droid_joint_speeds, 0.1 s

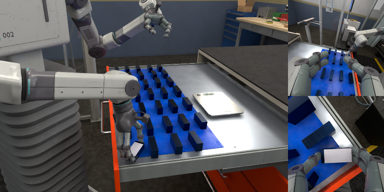R joints 69 13 -93 76 -122 68 -32, 524 66 25, 25 5 -97, 19 -98 0, 72, tips 0 -44 146, 12 45 147, -12 45 147. L joints -19 29 52 121 -81 85 -133, 388 426 338, 67 -62 -40, -63 -76 13, 38, tips 0 28 145, 12 -27 147, -12 -27 147. Torso joints 414. Camera 879 -396 514, -51 73 -45, 82 57 1

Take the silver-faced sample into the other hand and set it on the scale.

[0.00, 0.00, 0.00, 0.00, 0.00, 0.00, 0.00, 0.54, 0.000, 0.020, -0.004, 0.000, 0.000, 0.000, 0.000, 0.000, 0.000, -0.09, -0.17, 0.00, 0.10, -0.11, -0.12, 0.04, 0.69, 0.000, 0.000, 0.000, 0.000, 0.000, 0.000, 0.000, 0.000, 0.000, 0.000]
